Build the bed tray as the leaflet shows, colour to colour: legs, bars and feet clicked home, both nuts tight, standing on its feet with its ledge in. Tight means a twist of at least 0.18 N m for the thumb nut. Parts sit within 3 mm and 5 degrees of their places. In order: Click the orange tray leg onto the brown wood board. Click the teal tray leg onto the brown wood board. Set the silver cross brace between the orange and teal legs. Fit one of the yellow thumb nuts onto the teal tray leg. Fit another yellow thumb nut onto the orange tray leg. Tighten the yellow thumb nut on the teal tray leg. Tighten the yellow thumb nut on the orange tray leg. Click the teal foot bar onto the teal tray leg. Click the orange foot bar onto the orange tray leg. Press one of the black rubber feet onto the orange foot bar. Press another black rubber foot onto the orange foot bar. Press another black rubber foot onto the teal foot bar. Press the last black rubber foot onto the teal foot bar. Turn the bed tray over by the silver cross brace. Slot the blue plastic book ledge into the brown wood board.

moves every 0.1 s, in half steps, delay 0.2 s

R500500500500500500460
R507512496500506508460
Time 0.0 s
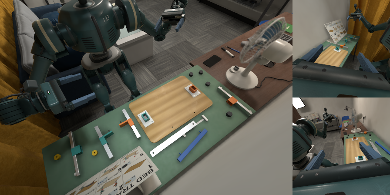C557 R442596327576523561563500422110e357631330 L521597414456525413416524549110e519647490

R519532494501514522460
R527544492502520528460
R528546489503522530460
R526546488501524531464
R526546488500526529500
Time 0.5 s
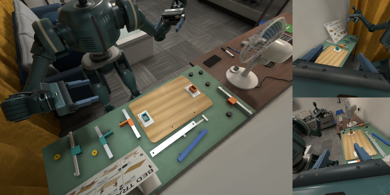C557 R448604325577537552551512415069e355629330 L521597414456525413416524549110e519647490

R526546490502526528500
R526546488502526526500
R526546488500528527500
R526544488499530525500
R526544488501530524500
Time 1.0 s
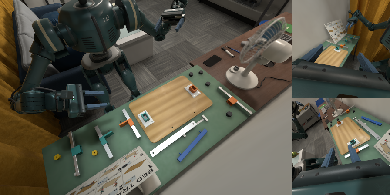C557 R455617322575557533524523406042e355626328 L521597414456525413416524549110e519647490

R526546488501530522500
R524546488499532523500
R524544488499532521500
R524544488498532519500
R524544488498532519500
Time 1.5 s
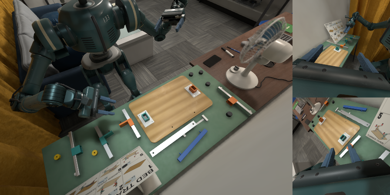C557 R462629319568572512491525404042e360624326 L521597414456525413416524549110e519647490

R524542488498534519500
R522542489498536517500
R522544489497536515500
R522544489497534513500
R524542488495534513500
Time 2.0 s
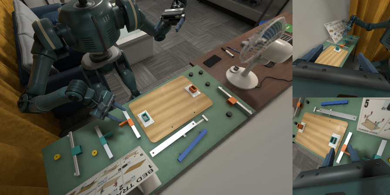C557 R469643316554584489454518413042e369625325 L521597414456525413416524549110e519647490

R522542489493536514500
R522542489492536512500
R522540489492536510500
R522540489492536508500
R520540489492536508500
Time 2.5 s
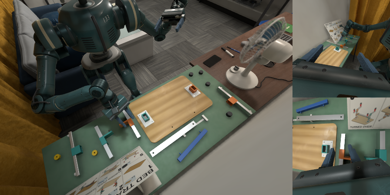C557 R475654313537587468426506433042e382628326 L521597414456525413416524549110e519647490

R517534492493528506500
R511520495495518503500
R503508497497508503500
R502502500498502500500
hold
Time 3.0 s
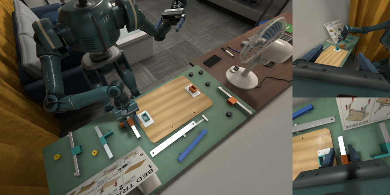C557 R478660311526587458415500448042e391630329 L521597414456525413416524549110e519647490

hold
hold
R501524496
R504548491
R506554488
R506546490
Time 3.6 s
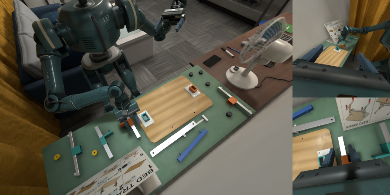C557 R478666310526587457415500448042e391632330 L521597414456525413416524549110e519647490

R506538490
R504532491
R503516495
R502504500
hold
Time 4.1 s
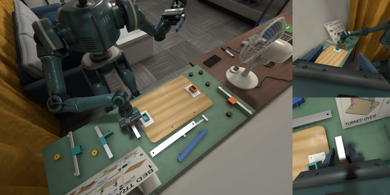C557 R480675308526587457415500448042e391635331 L521597414456525413416524549110e519647490

R500500500500500500460
R500500500500500502460
R500500500500500500460
hold
hold
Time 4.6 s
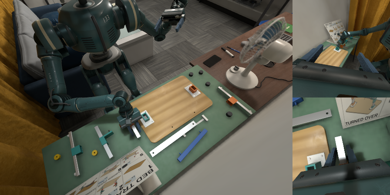C557 R480675308526587457415500448023e391635331 L521597414456525413416524549110e519647490

hold
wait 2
R500466500 L487508462506502492460
R500436502502502500500 L473514424513504485460
R501436504509510494500 L467518411516506482460
R504458507515518486500e504500501 L468518413516506482460
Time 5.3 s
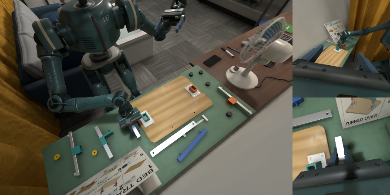C557 R480668308526587457415501448018e392633330 L518598405456531416418526552096e523643490

R506472509517520484500e503508505 L471516418514506482460
R504484507517522486500e502510508 L473514424513504485464
R503488505513520487500 L477512435511502487500
R501492506512514489500 L483510451508502490500
R501494506510510491500 L489508461506502492500e526460470
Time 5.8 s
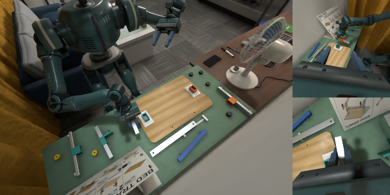C557 R481660310531588465408519466018e393634331 L510603384458549424426530560051e540616489

R503494503509512494500 L490508463505502493500e520506444
R503494503509512494500 L486508458506502492500e518528418
R503490505514516491500 L481510443509502488500e517530387
R504486509519522485500 L474512424512504483500
R504486509521526485500 L470516414514506482500
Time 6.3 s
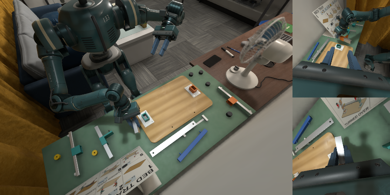C557 R482658311534589470406529480018e393635332 L507605372461558428430531564042e546616470

R505486511522526487500 L470516413516506482500
R505484511522526487500 L470516414516504482500
R504486509524526486500 L473514418514504482500
R504486509524524486500 L480512437509504486500
R504484509524524488500 L487508462506502490500
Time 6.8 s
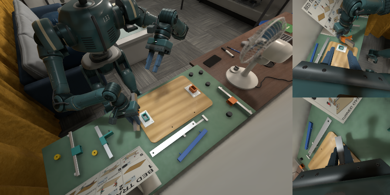C557 R483655313539590479409541508018e395638334 L499610350467572439438532572042e544614434

R507484511524526490500 L496502484
R507484511524526490500
R505484511524526490500
R504484509525526492500
R504484509525524492500e503496497
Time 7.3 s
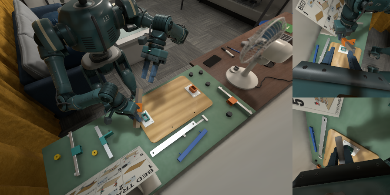C557 R484650316544589489420545539018e397640337 L497611343471577443441532574042e542612427

R504484509525524492500e498492492
R504484509527526494500
R504484509525524494500
R504488507520518496500
R501494506512510497500
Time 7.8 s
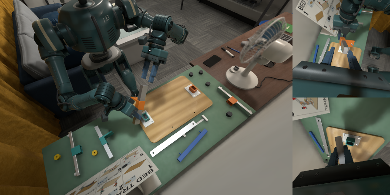C557 R485646319549587500435536567018e399639337 L497611343471577443441532574042e542612428

R501498504
hold
R500498500500500500500
hold
hold
hold
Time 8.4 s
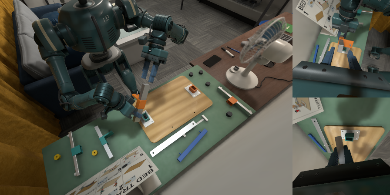C557 R486645320550586503441532574018e400640337 L497611343471577443441532574042e542612428

hold
L495518487502500500500
L488536472
L486542466502500500500
L487536470502498500500
R500500500 L488532476
L492524481
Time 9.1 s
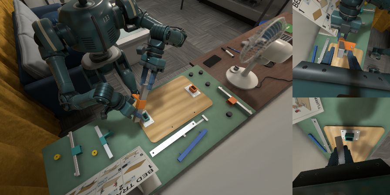C557 R486645320550586503441532574018e400640337 L494620336471578444440531574042e539615424

L496514491
hold
hold
L500498500500500500460
L500498500500500500460
L500500500500500500460
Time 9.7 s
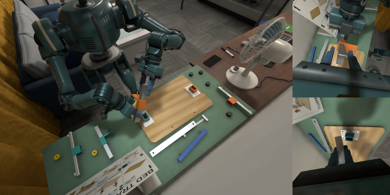C557 R486645320550586503441532574018e400640337 L493623334471578444440531574042e538617422

L500500500
hold
hold
hold
hold
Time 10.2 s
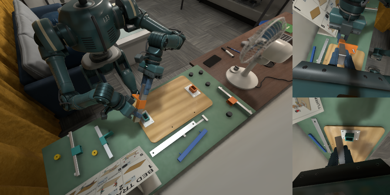C557 R486645319550586503440532574018e400640337 L493622334471578444440531574017e538617422

R500500500500502500525
hold
hold
R500500500
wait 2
R492484500
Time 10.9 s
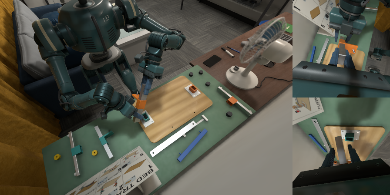C557 R486645319550586502441532574043e400640337 L493623334472578444440531574017e538617422

R475456499e484476477
R463434498e468456458 L512498508505494503500
R458428497e463446453 L535500519514482509500
R469446499e470456466 L554500529521474512500
R487476499 L559500532523472511500
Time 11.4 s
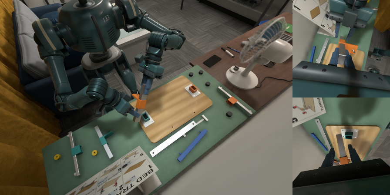C557 R480635319550586502441532574043e394632330 L495622336472579446437528573017e539616424

L558500530523472509500
L556500528521470510500
R500500500 L556498530520470508500
L556498530520470508500
L556498530520470506500
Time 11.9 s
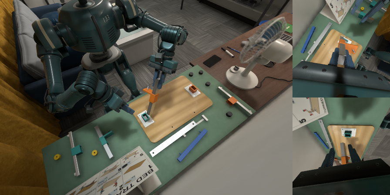C557 R477630319550587502441532574043e393629328 L511623344477587456417507556017e543612430

L556500530520468506500
L558498530520468506500
L558498530519468504500
L556500530519468504500e511476520
L557500532519468502500e514464524
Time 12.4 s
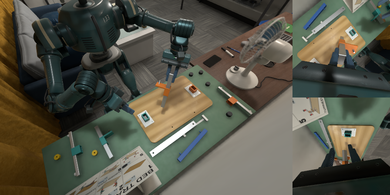C557 R477630319550587502441532574043e393629328 L528622353484594469404492526017e545608434

L557498532517468502500e512464526
L556496530516466500500e509468521
L556498530516466500500e508462517
L556498530516466498500e506470517
L556496530516466498500e505468515
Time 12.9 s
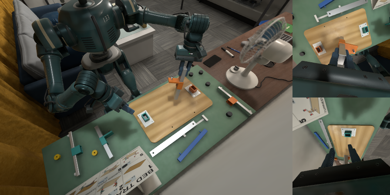C557 R477630319550587502441532574043e393629328 L542622361490597480401489497017e548599440

L557498532516466498500e503474514
Re500498500 L556498530514466497500e502476510
L559498532515466495500e501474512
L554502531513468495500e501484504
L549512526511470495500e500496502
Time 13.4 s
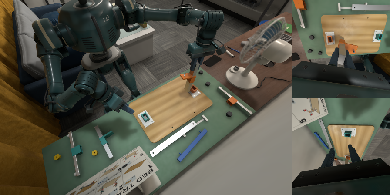C557 R477630319550587502441532574043e392629328 L559621371497600494408494461017e549591444

L535520519509478496500e500500502
L516518509503490497500
L504512501
L500506500
hold
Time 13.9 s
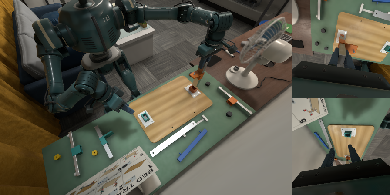C557 R477630319550587502441532574043e393629328 L566625375500600500416500446017e549591445

hold
hold
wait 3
L498512500502500502500
L498524502503498503500
L498526502
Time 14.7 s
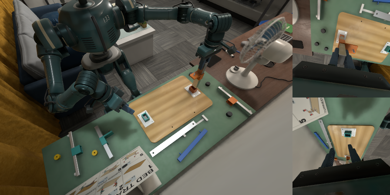C557 R477630319550587502441532574043e393629328 L566626375500600500416500446017e549592445

L500518502500500502500
L500512500
L500512500
L498512500
hold
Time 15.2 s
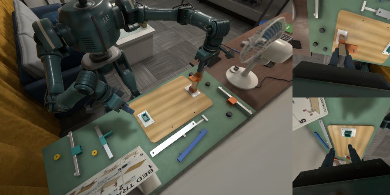C557 R477630319550587502441532574043e393629328 L566631375498600501416499446017e549594445

hold
hold
L498508500
L498518500
L500522500
L500520500
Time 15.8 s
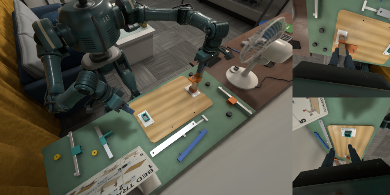C557 R477630319550587502441532574043e393629328 L566633375499600501416499446017e549595446

L500520500
L498520500
hold
L498516502
hold
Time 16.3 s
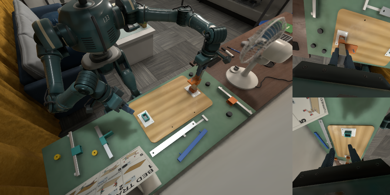C557 R477630319550587502441532574043e393629328 L566637375499600501416499446017e549596446

hold
L498506502
L498496502
L498494502
hold
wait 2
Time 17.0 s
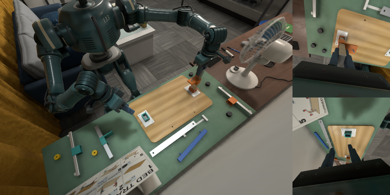C557 R477630319550587502441532574043e393629328 L566637375498600501416499445017e549596446

R490510490488488501500e473486488 L500496500500502500525
R477520479476476503500e455482484 L500498500
R471526474475474506500
R474528475475474506500 L500498500
R475526473473472506500 L500478500
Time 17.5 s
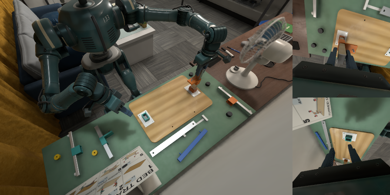C557 R473633315548588497431540561043e386627326 L566636375499600501416500446036e549595446

R473524473473472508500 L498450500
R473524473475474508500 L500436500
R474526475475474508500 L502440500
R476526475476474510500 L500466500e499476494
R476524475476474510500 L500490500
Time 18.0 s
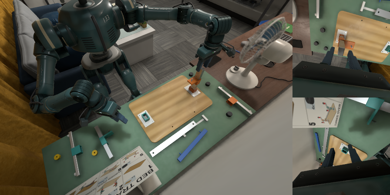C557 R466640308544589487416546530043e377627325 L566624375498600501416499446042e549591444

R473524473476474510500 L500500500
R473526473476472512500 L500500500
R476524475476472514500
R474524475476474514500
R473524473478474513500
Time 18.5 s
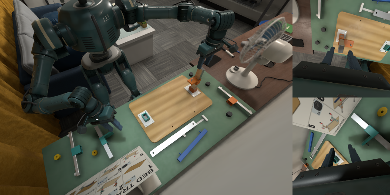C557 R459647301539589478408539496043e369625325 L566623375498600501416499446042e549589444

R474524475479474515500
R473524473477474516500
R474524475477474516500
R474524475479472515500
R474524475481474517500
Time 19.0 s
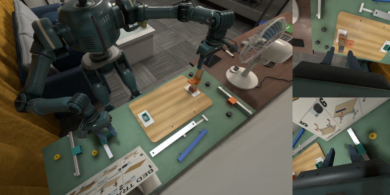C557 R452654294534588468409523466043e362624326 L566623375498600501416499446042e549589444

R473524473480474519500
R476522475481476517500
R482516484486482511500
R490510490491490506500
R497504497497496503500
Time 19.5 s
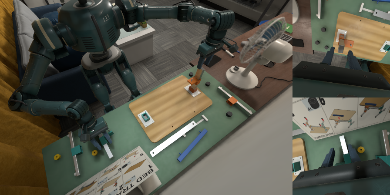C557 R446660288529587460417502444043e357623326 L566623375498600501416499446042e549589444

hold
hold
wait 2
R503526495
R508550490
R508554490
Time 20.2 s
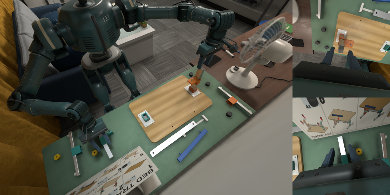C557 R445661287529586459418500442043e357623327 L566623375498600501416499446042e549589444

R508544490
R506538492
R506530492
R503516495
hold
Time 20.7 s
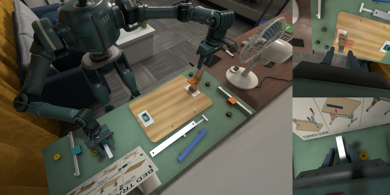C557 R447674285529587459418500442043e360628328 L566623375498600501416499446042e549589444

R500500500
R500500500500500502460
R500500500500500502460
R500500500500500500460
hold
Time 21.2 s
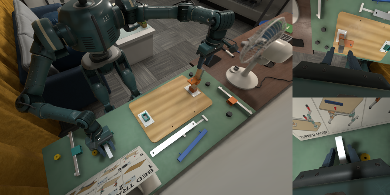C557 R448675284529587459418500442031e360628328 L566623375498600501416499446042e549589444

hold
hold
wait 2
R500478500 L458498485492510500500
R500456500 L413496469485522499500
R498446500 L397494464483526498500
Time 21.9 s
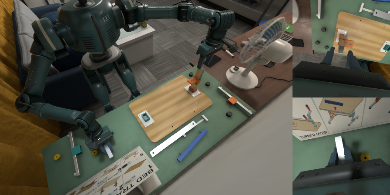C557 R448675284529587459418500442018e360627328 L565623375498600501416499447042e549590444

R500450500 L397494464481526496500
R500470500 L397496464481528496500
L398494466481528496500
L397494464483526496500
L399494463482526494500
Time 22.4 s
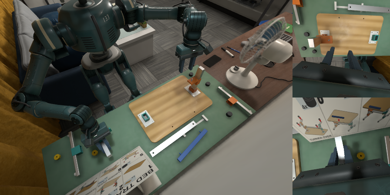C557 R448664284529587459418500442018e360624326 L535621364500598482404495472042e549591443

R500500500 L399494463482526494500
L397494464482526492500
L397492464481526490500e485490454
R500498502502502500500 L397492464481526490500
R502494510511508493500 L400492465483524489500
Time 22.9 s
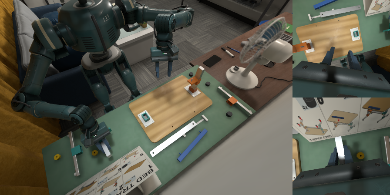C557 R448664284529587459418500442018e360624326 L510619354501594467400499494042e546591432

R506488519522514487500 L400492465483524489500
R507488523527518486500 L400494465483524488500
R508486525530518487500 L399494463482524486500
R506486525528518489500 L399492463480524486500
R507486523528520489500 L398492466482524486500
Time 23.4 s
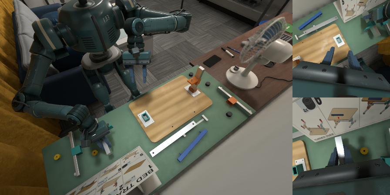C557 R449661288532590470413516453018e361625326 L482617344502587452402512517042e536588413

R507486523528520489500 L400492465482522484500
R508486525529520491500 L404492466482520484500
R506486525529518493500 L431492477487514489500
R507484523529518493500 L462496488492508494500
R507484523530520495500 L487498495
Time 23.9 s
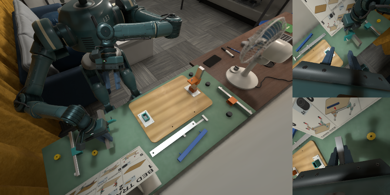C557 R451658295537592489409534477018e363625326 L455615335503578437410530533042e521584397

R507484523530520495500
R506484525530520497500 L500500500
R506486525530520497500
R505484523531518499500
R505484523531518501500
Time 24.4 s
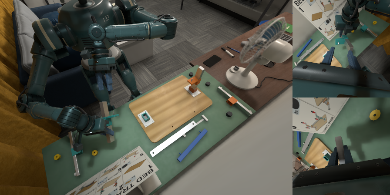C557 R452653301540591507408540505018e365626326 L452615334503576436412532534042e519584396

R507484523531518501500
R505484523529518502500
R504488516521512501500
R502494510513506501500
hold
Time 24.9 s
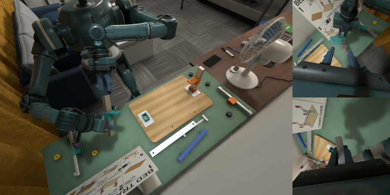C557 R454649308542587526411533532018e368626326 L452615334503576436412532534042e519584396

hold
R500500500
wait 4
L500516484
L501532469502500500500
L500538465
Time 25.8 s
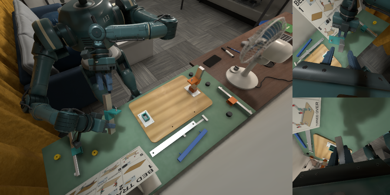C557 R454649308542587527412532534018e369626326 L453617331503577436412532534042e519584396

L499534467502500500500
L500528473
L501522479
L502514489
L500504498
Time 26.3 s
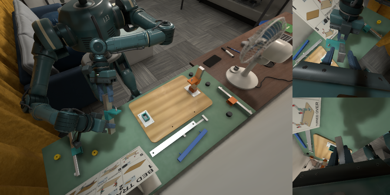C557 R454649308542587527412532534018e369626326 L453625324504578437412532534042e517589394

hold
L500498500500500500460
L500500500500500500460
L500500500500500500461
hold
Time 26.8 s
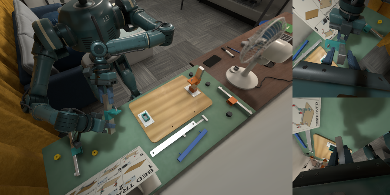C557 R454649308542587527412532534018e369626326 L453625324504578437412532534030e516589393

hold
hold
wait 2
R500500500500500500525
hold
hold
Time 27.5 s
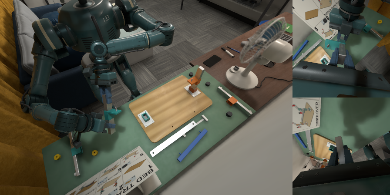C557 R454649308542586527412532534021e369626326 L453625324504578437412532534017e517589393

hold
hold
hold
R491484496
R479456488
